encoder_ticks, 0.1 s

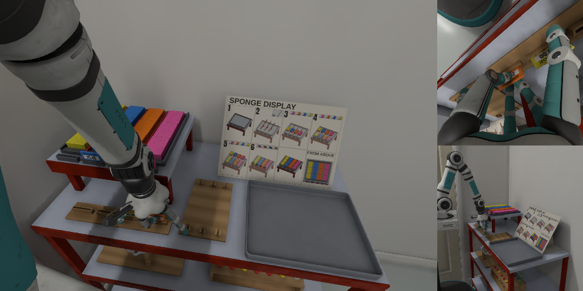R joints -17 13 145 -5 13 13, 393 96 47, 15 2 -99, 98 15 16, 1, tips 0 -7 145, 91 -30 144, 6 7 147, -6 7 148, -94 -30 143. Torso joints 653. Base. Camera 99 -156 596, 76 20 -62, 29 -96 5
1858,2198,3694,1991,2199,2196,1,0,-7,145,91,-30,144,6,7,147,-6,7,148,-94,-30,143,653,0,0,2048

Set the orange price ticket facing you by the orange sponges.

1858,2195,3694,1991,2202,2195,0,0,6,137,90,-30,145,-3,-5,137,4,-5,138,-93,-30,144,653,0,0,2048
